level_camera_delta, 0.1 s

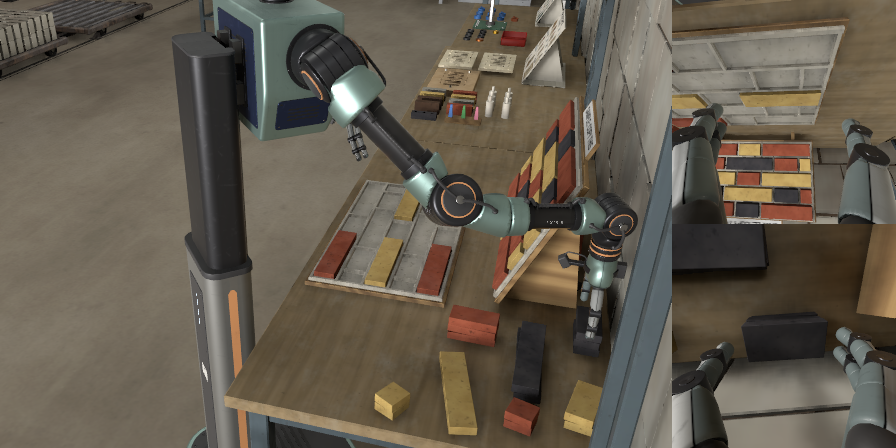R 532 858 1189, 1 100 4, 29 -4 96, 114, tips 0 -66 145, 12 65 147, -12 65 147. L 101 758 1857, 49 85 -21, 39 0 92, 126, tips 0 75 145, 12 -74 147, -12 -74 147. Base. Camera 1791, 0 48 88, 100 0 0

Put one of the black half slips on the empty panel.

R501511503500500500501t500500501i500500500m500500500 L500500500500500500500 B500500500
